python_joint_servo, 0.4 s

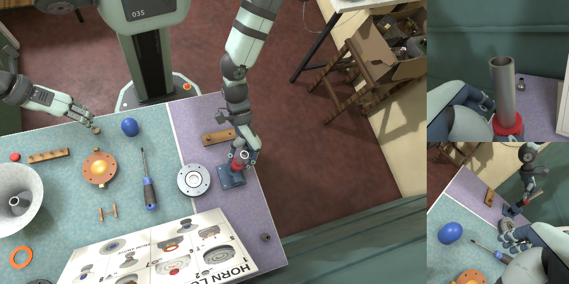R joints 155 2 -56 133 -65 -30 -82, 336 -283 199, 0 0 -100, 48 88 0, 81, tips 13 -10 103, 18 89 104, 3 89 105, -11 90 102. L joints 129 4 27 110 30 33 62, 589 85 126, 44 -51 -74, -76 -65 0, 19, tips 14 -16 104, 13 -58 105, 5 -37 53, -8 -36 47. Torso joints 679. Base. Camera 713 -121 807, -28 22 -93, 38 92 10
right.servo_j([2.703, 0.033, -0.969, 2.320, -1.136, -0.529, -1.426])
right.gripper.move(0.081)
right.move_thumb(0.013, -0.010, 0.103)
right.move_index(0.018, 0.089, 0.104)
right.move_middle(0.003, 0.089, 0.105)
right.move_ring(-0.011, 0.090, 0.102)
left.servo_j([2.250, 0.065, 0.476, 1.924, 0.518, 0.571, 1.081])
left.gripper.move(0.019)
left.move_thumb(0.014, -0.016, 0.104)
left.move_index(0.013, -0.058, 0.105)
left.move_middle(0.005, -0.037, 0.053)
left.move_ring(-0.008, -0.036, 0.047)
torso.move(0.679)
base.move(0.000, 0.000, 0.000)

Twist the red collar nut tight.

right.servo_j([2.703, 0.032, -0.968, 2.319, -1.136, -0.528, -1.424])
left.servo_j([2.256, 0.153, 0.386, 1.918, 0.227, 0.552, 0.752])
left.gripper.move(0.004)
left.move_thumb(0.013, -0.034, 0.100)
left.move_index(0.015, -0.042, 0.100)
left.move_middle(0.006, -0.038, 0.053)
